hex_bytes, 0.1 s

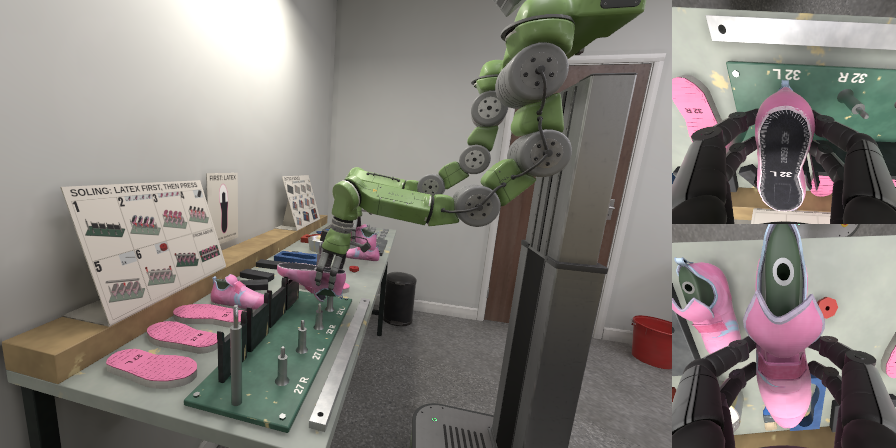R 81 299 1291, -3 100 -5, -27 -6 -96, 47, tips 18 -35 146, 18 28 146, -18 36 146, -18 -38 146. L -7 315 831, -19 98 7, -23 2 -97, 45, tips 19 30 147, 18 -31 147, -18 -36 147, -18 30 147. Base. Camera 1219, 1 18 98, 100 -5 0

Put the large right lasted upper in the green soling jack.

82F8C77856D17FF7E7BF98008008008008008008008008008008008007E080175E80080080090880085B8008007D28008007D280080084E800800800800
